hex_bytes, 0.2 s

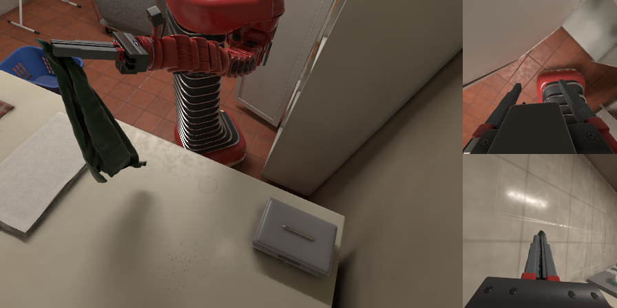R -252 285 364, -74 -37 -55, -60 0 80, 2. L 335 1052 1437, 0 100 0, 38 0 -92, 80. Camera 1750, 10 84 53, 99 -12 0

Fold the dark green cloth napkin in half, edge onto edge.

800800800800800800F5F800800800800800800000
